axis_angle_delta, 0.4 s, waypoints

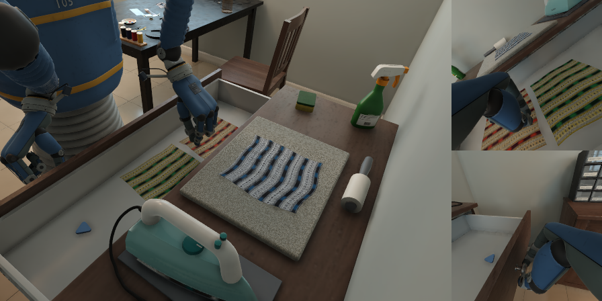R 347 -311 49, 53 -3 -85, -5 -100 1, 15, tips 24 38 199, 31 87 200, 11 72 101, -19 69 90. L 541 124 50, 2 -1 -100, -99 11 -3, 0, tips 26 -64 198, 30 -88 201, 11 -70 120, -18 -64 107. Camera 1048 -559 730, -36 66 -65, 84 54 8

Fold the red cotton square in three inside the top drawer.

right position: 0.0 0.0 0.1; rotation: 0.69 0.72 0.06 0.1; gripper: 0.1; thumb: 0.5 3.8 -1.1; index: 0.5 -2.9 -1.3; middle: 0.0 0.0 0.0; ring: 0.0 0.0 0.0
left position: 0.0 0.1 0.0; gripper: 0.0; thumb: 0.0 -0.4 0.0; index: 0.0 0.5 -0.1; middle: 0.0 0.0 -0.1; ring: 0.0 -0.1 -0.1
